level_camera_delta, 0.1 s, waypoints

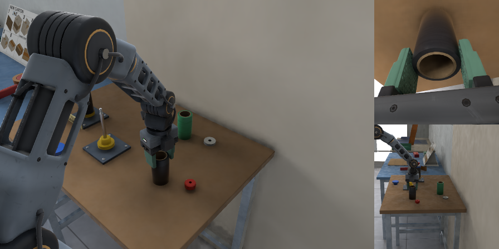R -64 569 653, 0 100 0, 76 0 65, 53. Base. Camera 662, 2 57 82, 100 -3 0

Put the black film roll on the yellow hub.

R500498500501500501490 B501500500
